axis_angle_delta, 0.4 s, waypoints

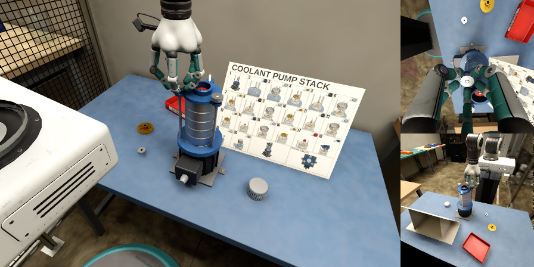R 425 -41 316, 0 0 -100, 63 -78 0, 33, tips 0 -25 147, 23 -8 146, 15 20 146, -14 20 147, -23 -8 146. Base. Camera 34 -304 584, 66 33 -68, 48 -88 3

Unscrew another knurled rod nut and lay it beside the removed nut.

position: 0.0 0.0 0.0; rotation: 0.00 0.00 -1.00 49.0; gripper: 3.3; thumb: 0.0 0.0 -0.1; index: 0.0 0.0 0.0; middle: 0.0 0.0 0.0; ring: 0.0 0.0 -0.1; little: 0.0 0.0 0.0
base: 0.0 0.0 0.0
